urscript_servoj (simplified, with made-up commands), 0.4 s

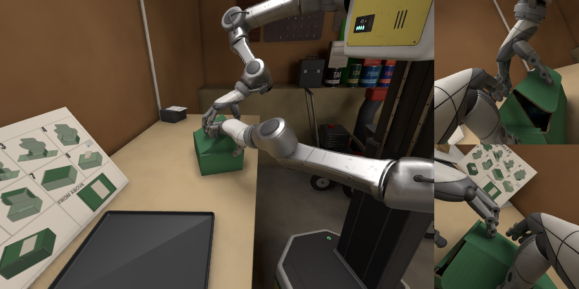R joints 65 57 -118 129 -4 -72 123, 504 -184 980, 12 0 -99, 99 2 12, 104, tips 9 -10 133, 25 112 135, 6 113 135, -11 113 132. L joints 25 28 -69 97 -22 -9 68, 508 -101 963, 20 -58 -79, -51 62 -59, 75, tips 11 -5 134, 25 -96 136, 6 -96 135, -11 -97 131. Torso joints 912. Camera 636 527 1263, -14 -89 -43, -98 17 -4
right: servoj([1.1430, 0.9978, -2.0546, 2.2431, -0.0622, -1.2642, 2.1507])
right: rq_move(0)
right: set_thumb([0.009, -0.010, 0.133])
right: set_index([0.025, 0.112, 0.135])
right: set_middle([0.006, 0.113, 0.135])
right: set_ring([-0.011, 0.113, 0.132])
left: servoj([0.4412, 0.4939, -1.1988, 1.6875, -0.3827, -0.1655, 1.1849])
left: rq_move(71)
left: set_thumb([0.011, -0.005, 0.134])
left: set_index([0.025, -0.096, 0.136])
left: set_middle([0.006, -0.096, 0.135])
left: set_ring([-0.011, -0.097, 0.131])
set_torso([0.912])

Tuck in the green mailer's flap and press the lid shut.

right: servoj([1.1407, 0.9965, -2.0544, 2.2406, -0.0671, -1.2657, 2.1530])
right: rq_move(4)
right: set_thumb([0.009, -0.006, 0.133])
right: set_index([0.025, 0.112, 0.134])
right: set_ring([-0.011, 0.112, 0.132])
left: servoj([0.4682, 0.4631, -1.1735, 1.5784, -0.3532, -0.0897, 1.1701])
left: rq_move(69)
left: set_index([0.025, -0.097, 0.136])
left: set_middle([0.006, -0.097, 0.135])
